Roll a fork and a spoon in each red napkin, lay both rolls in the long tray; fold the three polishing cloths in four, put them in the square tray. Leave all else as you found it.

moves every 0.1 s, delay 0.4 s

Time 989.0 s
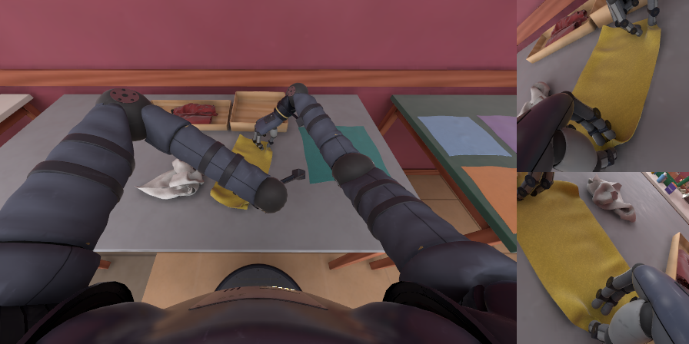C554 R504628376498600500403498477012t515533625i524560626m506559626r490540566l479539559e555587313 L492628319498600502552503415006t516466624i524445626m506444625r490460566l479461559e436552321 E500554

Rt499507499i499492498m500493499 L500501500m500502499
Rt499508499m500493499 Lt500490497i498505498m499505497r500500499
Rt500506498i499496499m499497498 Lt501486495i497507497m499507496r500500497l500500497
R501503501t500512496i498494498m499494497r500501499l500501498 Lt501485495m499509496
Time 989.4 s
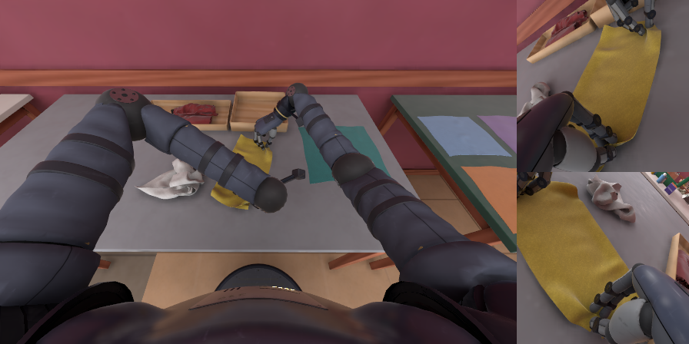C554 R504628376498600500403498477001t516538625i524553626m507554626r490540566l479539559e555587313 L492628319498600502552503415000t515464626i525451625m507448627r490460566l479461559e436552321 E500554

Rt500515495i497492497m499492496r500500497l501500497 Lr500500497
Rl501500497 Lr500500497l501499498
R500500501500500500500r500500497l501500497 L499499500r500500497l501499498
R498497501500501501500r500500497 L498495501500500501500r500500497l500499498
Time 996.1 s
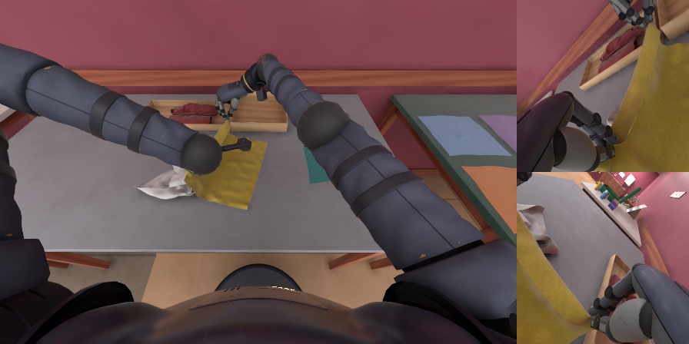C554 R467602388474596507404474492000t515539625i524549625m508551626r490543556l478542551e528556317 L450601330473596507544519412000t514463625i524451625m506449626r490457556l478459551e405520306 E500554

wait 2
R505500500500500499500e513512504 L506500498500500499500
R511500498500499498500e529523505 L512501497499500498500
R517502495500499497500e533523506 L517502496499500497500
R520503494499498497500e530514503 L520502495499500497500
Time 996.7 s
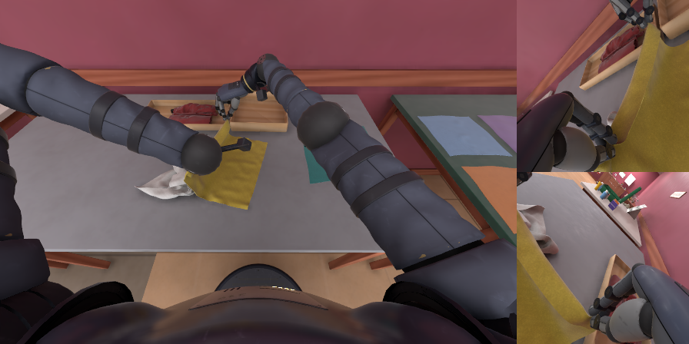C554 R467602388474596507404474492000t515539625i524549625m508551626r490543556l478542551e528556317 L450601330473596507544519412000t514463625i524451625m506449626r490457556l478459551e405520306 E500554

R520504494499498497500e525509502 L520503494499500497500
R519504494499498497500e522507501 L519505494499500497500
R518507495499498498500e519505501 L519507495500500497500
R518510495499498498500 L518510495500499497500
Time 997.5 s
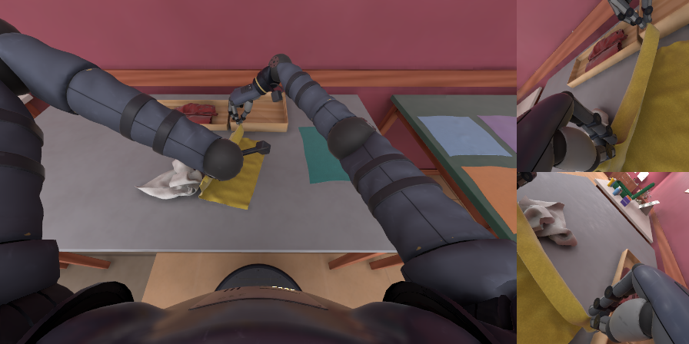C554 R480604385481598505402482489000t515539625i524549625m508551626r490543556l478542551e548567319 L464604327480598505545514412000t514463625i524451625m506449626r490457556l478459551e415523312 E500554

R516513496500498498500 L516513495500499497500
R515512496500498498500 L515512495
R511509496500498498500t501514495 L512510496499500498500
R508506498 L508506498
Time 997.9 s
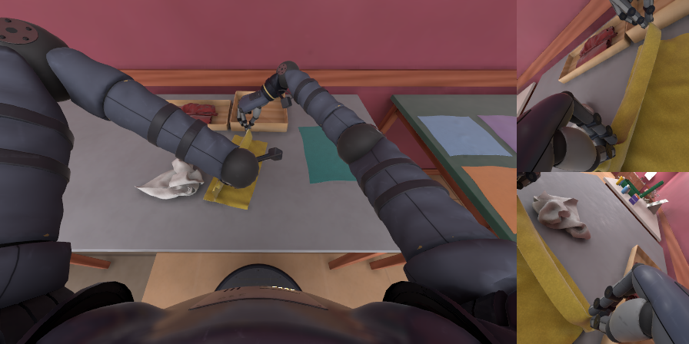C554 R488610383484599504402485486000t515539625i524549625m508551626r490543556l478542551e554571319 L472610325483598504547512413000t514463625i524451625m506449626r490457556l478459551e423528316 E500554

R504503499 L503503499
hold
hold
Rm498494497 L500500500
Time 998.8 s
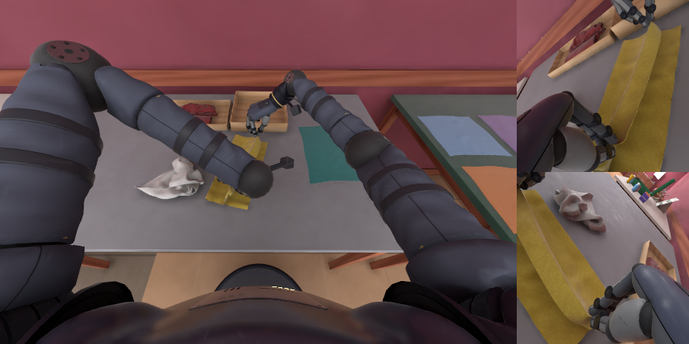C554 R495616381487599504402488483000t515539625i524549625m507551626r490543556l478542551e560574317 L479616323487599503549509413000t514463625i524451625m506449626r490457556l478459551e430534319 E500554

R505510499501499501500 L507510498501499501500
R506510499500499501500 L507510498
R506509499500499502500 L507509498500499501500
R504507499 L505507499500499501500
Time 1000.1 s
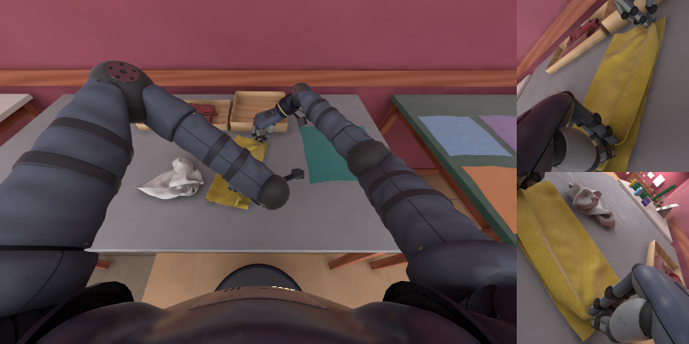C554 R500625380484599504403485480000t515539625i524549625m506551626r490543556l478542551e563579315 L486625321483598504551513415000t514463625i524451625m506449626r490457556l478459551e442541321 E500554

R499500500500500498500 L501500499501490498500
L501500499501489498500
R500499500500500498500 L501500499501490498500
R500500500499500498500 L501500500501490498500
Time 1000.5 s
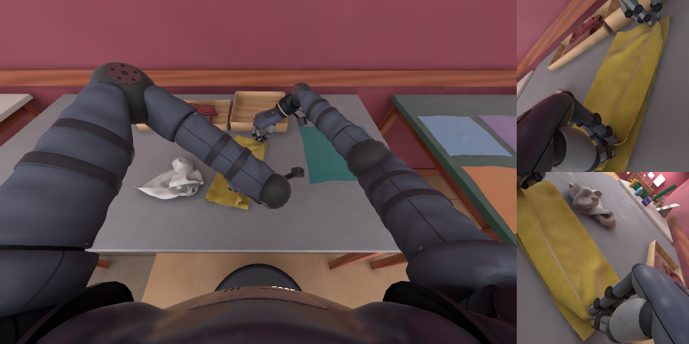C554 R500625380484599504403485479000t515539625i524549625m506551626r490543556l478542551e562579315 L486625321484599504556513418000t514463625i524451625m507449626r490457556l478459551e442542321 E500554

R499500500499500498500 L501500499501489498500e503504500
R500500500500500498500 L501500499501489498500
R500499500500500498500 L501500499501490498500
L500500499501492498500
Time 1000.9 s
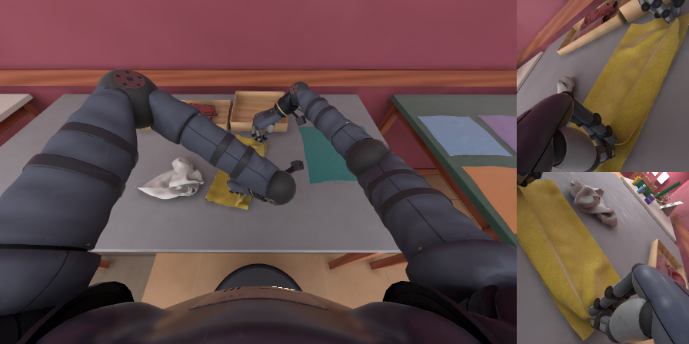C554 R500625380487599504403488479000t515539625i524549625m506551626r490543556l478542551e561578316 L486625321486599503568512428000t514463625i524451625m507449626r490457556l478459551e443544321 E500554

L500500500500495499500
hold
L500500499500499500500
L500500499
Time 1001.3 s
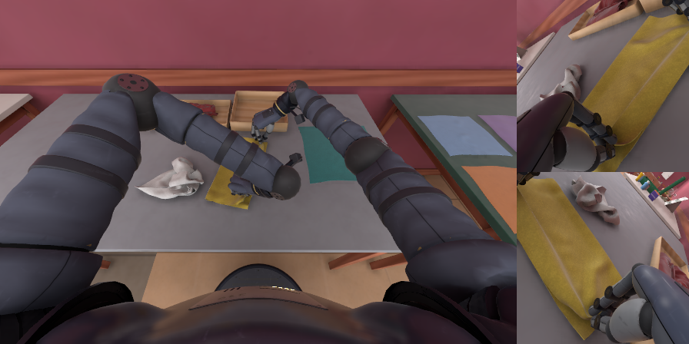C554 R500624380490599503403491480000t515539625i524549625m506551626r490543556l478542551e560577316 L487624321489599503579511440000t515462625i524451625m507449626r490457556l478459551e443546321 E500554

hold
R500500500500500499500i498494498 Lm499507496
R500501500499500498500t501507497i499499499m500499498r500499502l500499501 L499501500499502498500t501492497i499501500m500502498r500501502l500500501
R499501500499500497500t500496499i501512502m500509499r500499504l501498506 L498501500499504496500t501503499i500490501m500492499r500501504l501502505
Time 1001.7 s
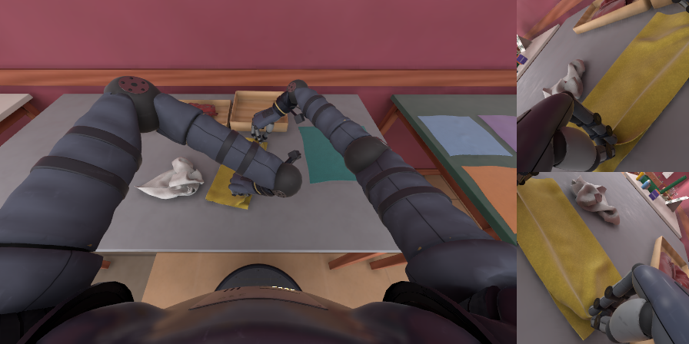C554 R500624380490599503403491480000t515539625i524549625m506551626r490543556l478542551e560577316 L487624320490599503582510444000t515462625i524451625m507449626r490457556l478459551e443547321 E500554

R499501500t500488499i501517501m500515499r500499506l501498505 Lt500510499i500489499m500485499r500503507
R500500500500500499500t500487500i501517500m500515500r500499504l501499506 Lt500512500i501483501m500485500r500502507l501502506
Rt500491500i500512499m500508500 Lt500509500i500488500m500491500
Ri499504498r500500502l500500502 Lt500503500i499494500m500497500l500500502
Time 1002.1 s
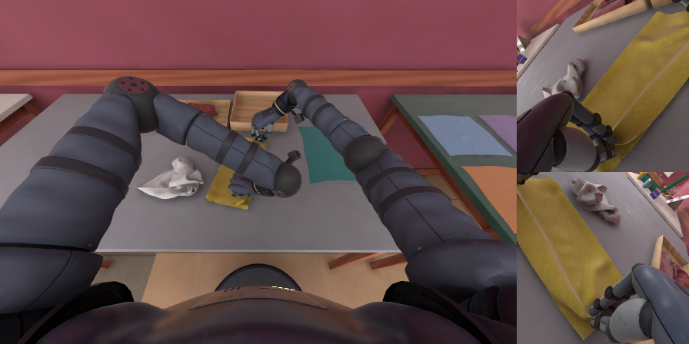C554 R500625380491600502402492480000t515539625i524549625m506551626r490542556l478541551e559577317 L487625320491600502582509443000t515462625i524451625m506449626r490457556l478459551e442547321 E500554

Ri499500499r500500502l500500502 Lr500500502l500500501
Rr500500502 L499500499r500500501
Rr500500502
hold
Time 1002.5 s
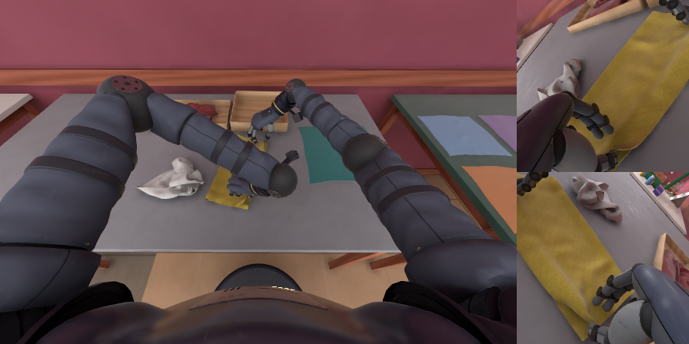C554 R500625380493600502402494480024t515527624i525566626m506567625r490541562l479539558e558576317 L487625320493600502581507441024t515473625i525434626m507433625r490460565l479461558e440547321 E500554

Rr500499501 L500500500500501500500
R502501499500500499500 L500500499500503500500
R505501499 L499501497499506499500
R507502499499500498500 L499501495499508499500
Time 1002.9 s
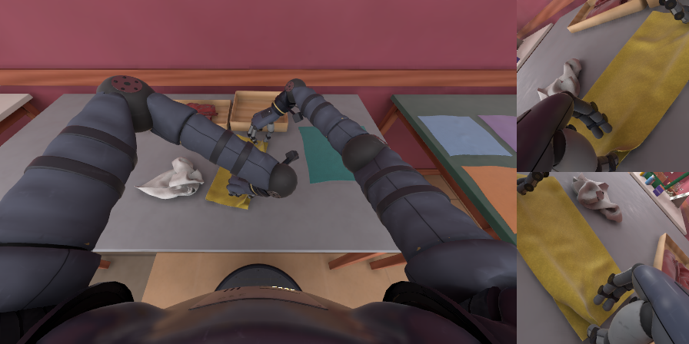C554 R500625380493600502402494480025t515527624i524566625m506567625r490541565l479539560e559576317 L486625320493600502581507441025t515473624i523433625m507433625r490460566l479461559e441547321 E500554

R509502500 L499501494499510499500
R509501500500500499500 L499502494499511499500
R510500499500501499500 L498502493499511499500e498494499
R510500499 L498501493499511499500
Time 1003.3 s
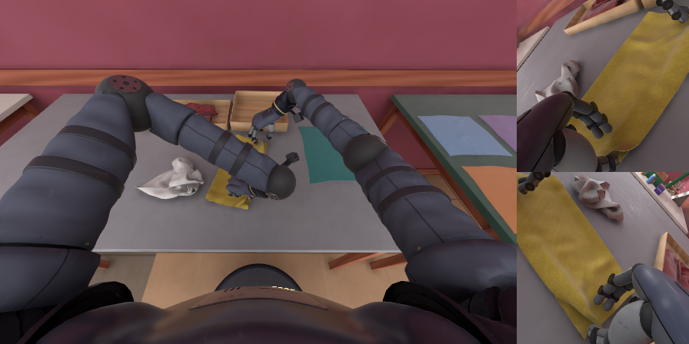C554 R501625380494600502402495480025t515527624i524566625m506567625r490540566l479539560e559576317 L486625320494600502578506437025t515473624i523433625m507433625r490460566l479461559e440546321 E500554

R510500499500501500500 L500501492500511499500
R509500499500502500500 L502501490500510500500
R510499500 L503500488499509500500
R509496500500502500500 L504500487499508500500
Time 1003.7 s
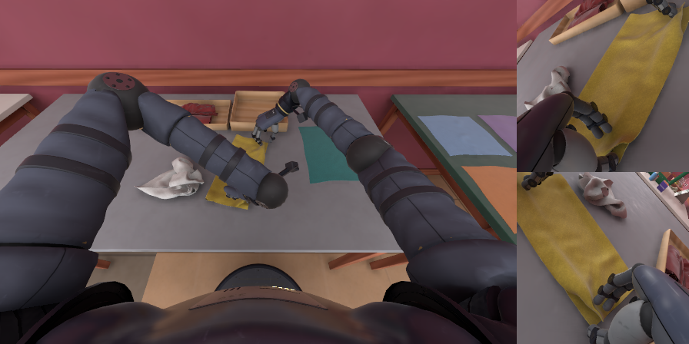C554 R505626380497600501402497480025t515527624i524566625m506567625r490540566l479539560e562577316 L486626317495600501567504425025t515473624i523433625m507433625r490460566l479461559e438545321 E500554

R507493499500503500500e512497500 L505500487500508500500
R504491499500503501500 L505499487500507500500
R503490499500503501500 L504496488500507500500
R502491499500504501500 L503492491500506501500
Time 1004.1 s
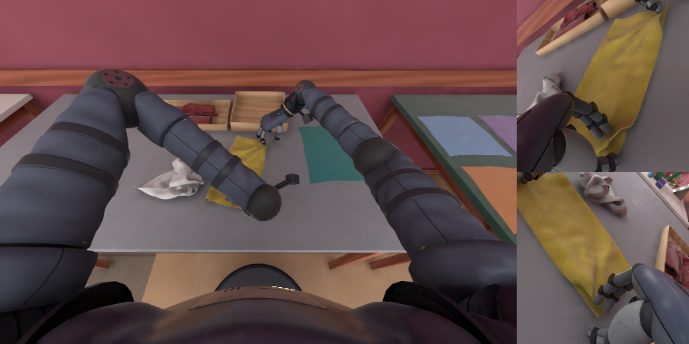C554 R510626380497600501402497482025t515527624i524566625m506567625r490540566l479539560e566578315 L486627312496600501554503416025t515473624i523433625m507433625r490460566l479461559e438544321 E500554

R502490500500504501500 L503488494500504501500
R502490500500503501500 L503487495500504501500
R502490499500503501500 L502487495500504501500
R502490499500504501500 L502487496500503501500
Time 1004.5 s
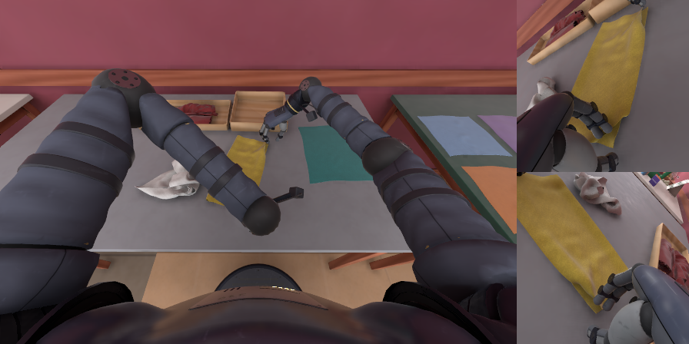C554 R512622379496600501401496487025t515527624i524566625m506567625r490540566l479539560e571577315 L488626307496600501544503410025t515473624i523433625m507433625r490460566l479461559e441544321 E500554

R502491500500504501500 L502488496500503502500e503488499
R502493500 L502491497500503501500
R502495500500501500500 L501494498500502501500
R500498500500501500500 L500497499
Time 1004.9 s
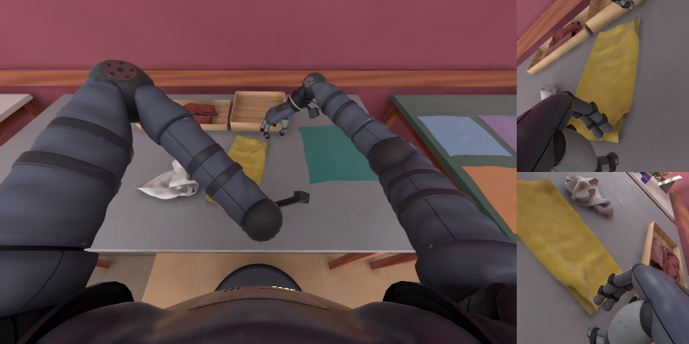C554 R513618379495600502400495493025t515527624i524566625m506567625r490540566l479539560e574577314 L490620304495600502538504407025t515473624i523433625m507433625r490460566l479461559e442540320 E500554

hold
hold
hold
R499498494500504500500t500491500i500510500m500510500 L497498502500503499500t500508500i500492500m500492500
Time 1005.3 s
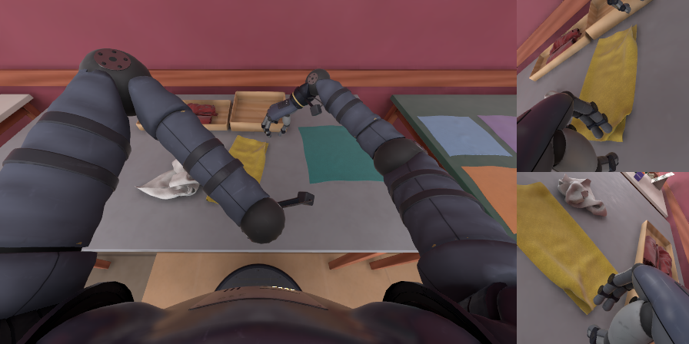C554 R514615379494600502400494496025t515527624i524566625m506567625r490540566l479539560e576576314 L490616303493600502534504406025t515473624i523433625m507433625r490460566l479461559e443537320 E500554

R498496489500509500500t500489500i500512500m500512500 L494496505500505498500t500510500i500490500m500491500
R498494484499513500500 L492494508500507498500
R498493481499515501500 L490494510500509498500m500497500
R497494480500516501500e526503487 L489494510501509498500
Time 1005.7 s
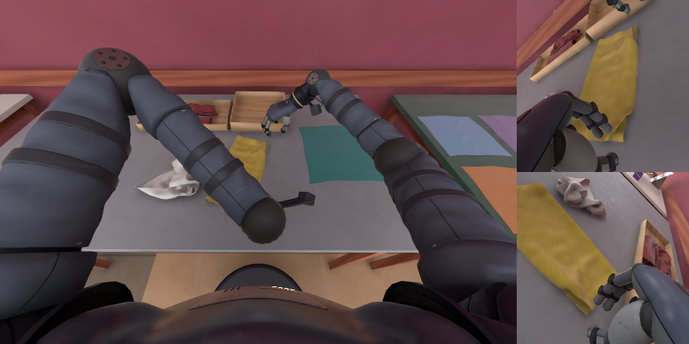C554 R513615379494600502400494498026t515526624i524567625m506567625r490540566l479539560e577576313 L490616303493600502533504406026t515473624i523433625m507432625r490460566l479461559e443536320 E500554

R497494480500516500500e524499488 L489493510501509498500
R497493479499516500500 L490493511501509498500
R497493479499516501500 L490493511501509498500
R496493480499516501500 L489493510500509498500
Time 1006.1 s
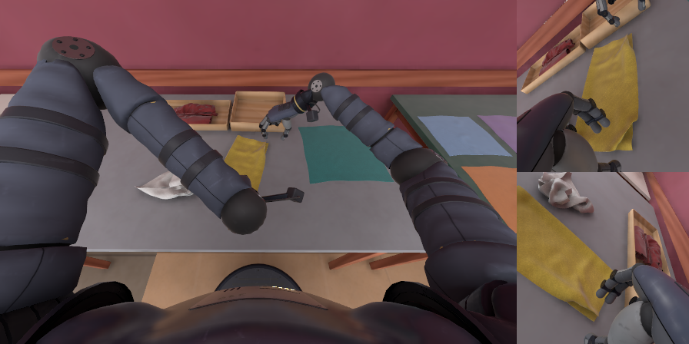C554 R513612372494600503402493519047t515516624i524578625m506578625r490540566l479539560e586579309 L486614307496600503522504403044t515483624i523424625m507424625r490460566l479461559e433533319 E500554

R497493480499517500500 L489493511500509498500
R496493480499517500500 L489494511501509498500
R496494480499516500500 L490494511501509498500
R493497479499516500500 L490494512500509498500e469494482
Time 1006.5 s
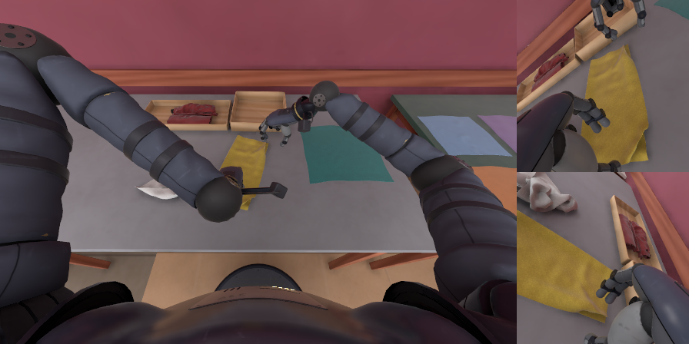C554 R511609363494600504410493542048t515516624i524578625m506579625r490540566l479539560e596579304 L482610312500600504508504400044t515483624i523423625m507423625r490460566l479461559e420529315 E500554

R490500478499516500500 L489494511500509498500
R487502478499516500500 L487495509500509498500
R486503478499517499500 L484496507499509497500
R485503477499517499500 L482497505499509497500
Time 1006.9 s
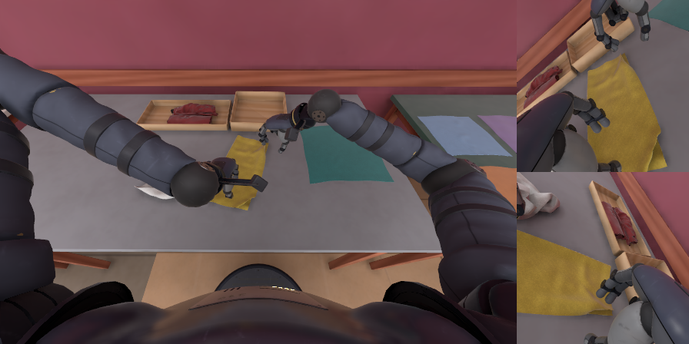C554 R509606354495600504423494564048t515516624i524578625m506579625r490540566l479539560e600578301 L478608317503600504494504400044t515483624i523423625m507423625r490460566l479461559e405527309 E500554

R485502477499516499500 L482498504499509497500e465511470
R486503477499516499500 L482499504499508498500e465517470
R487503478499516500500 L482499505498508498500e469519470
R486502478500516500500 L482500505498509497500e473519469
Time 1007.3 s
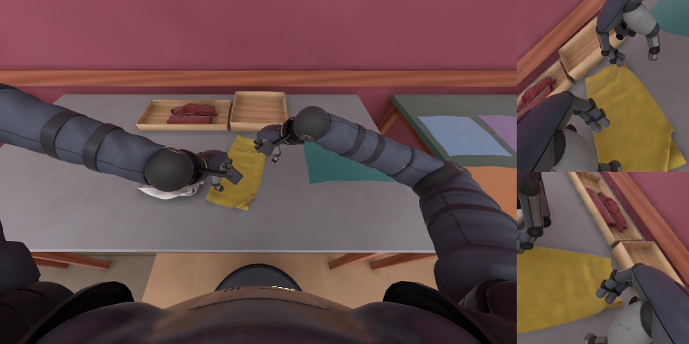C554 R504607344497600504442495581048t515516624i524578625m506579625r490540566l479539560e596581302 L471606321507600503480504402044t515483624i523423625m507423625r490460566l479461559e390526299 E500554

R486503477500516499500 L482500504498509497500e476518469
R486503477499516499500e466506510 L481499504498509498500e480516471
R486503478499516499500e466500511 L482499504499509498500
R486507480499516499500e466496510 L482499505499509497500e487511476
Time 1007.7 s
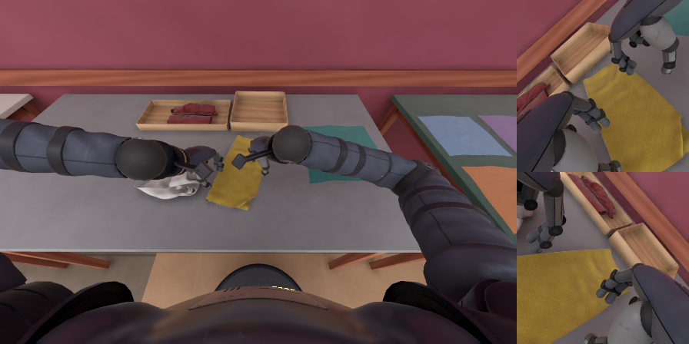C554 R498609334498600504464495593048t515516624i524578625m506579625r490540566l479539560e587585306 L464605323511599499467503406044t515483624i523423625m507423625r490460566l479461559e376532286 E500554

R486512481499516500500e468489511 L482499505498509497500e489512478
R485516482499517500500e470475516 L482499505498509498500e491510482
R486517484499516500500e469467516 L483500504499509498500e494507485
R490513489499512499500e475473511 L487499503499507498500
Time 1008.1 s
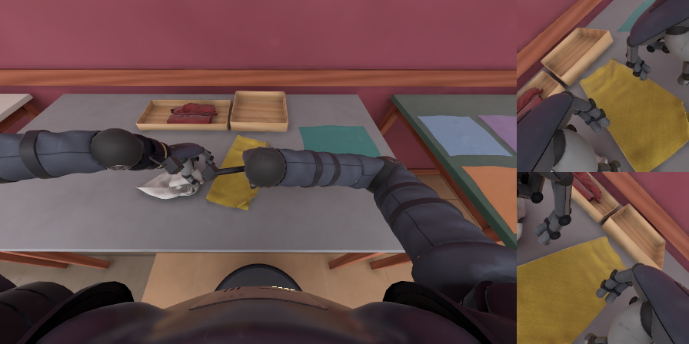C554 R491610324500600504488496599048t515516624i524578625m506579625r490540566l479539560e572587310 L456605324515599495454502411044t515483624i523423625m507423625r490460566l479461559e367539273 E500554

R494508493499508500500e483485505 L491499502500504499500
R497504496e492493502 L496499501500502500500
R500501499500501500500 L500500500
hold
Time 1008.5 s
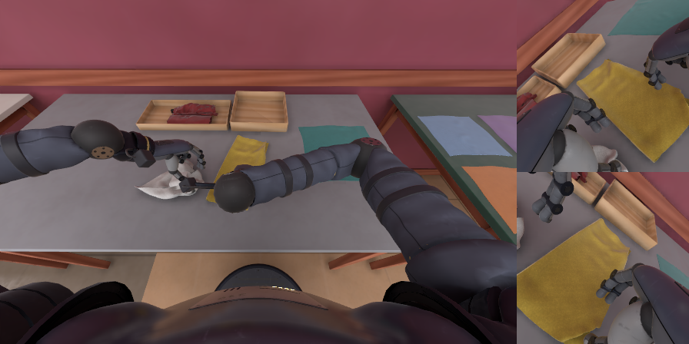C554 R485617316501600503513497599048t515516624i524578625m506579625r490540566l479539560e559578316 L448605326518598490443502418044t515483624i523423625m507423625r490460566l479461559e363543264 E500554

R500500500
R499500500499499500500t500505500i500496500m500496500 L500500500
R500500501500495500500t500506500i500495500e505489503
R503500502500491500500m500496500e511480505
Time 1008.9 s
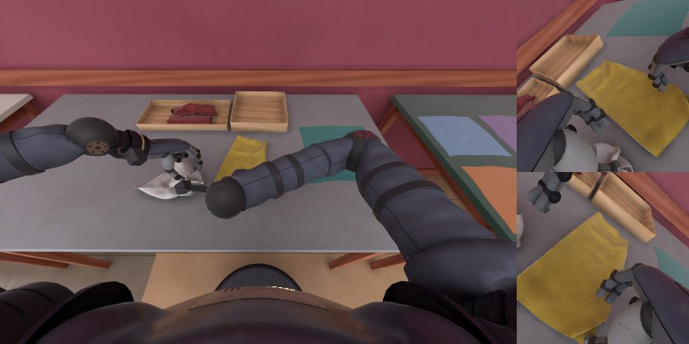C554 R484619315501600503518497598048t515516624i524578625m506579625r490540566l479539560e554574318 L446604327518598489441502419044t515483624i523423625m507423625r490460566l479461559e362544263 E500554

R504499503500487500500t500499500i500501500m500500501
R504499504500484500500t500503500i500498500m500498500r500500499l500500499
R504499504499483500500t500501500i500497500m500497500r500500501e522488500
R504500504499483500500t500503500i500498500m500498499r500501500e522488499
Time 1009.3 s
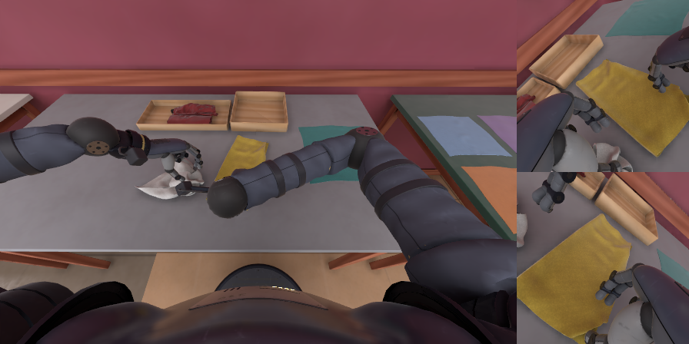C554 R484619315501600503513497599039t515520624i524574625m506575625r490540566l479539560e555572318 L446605327518598489441502419044t515483624i523423625m507423625r490460566l479461559e362544263 E500554

R504500504500483501500t500500501i500499500m500498500r500500501
R504500505500483501500t500503500i500499500r500500499e525499495
R504500505500483500500t500499500i500501500m500501500r500500501l500500501e525500495
R504500504500483500500t500499500i500500501m501500500
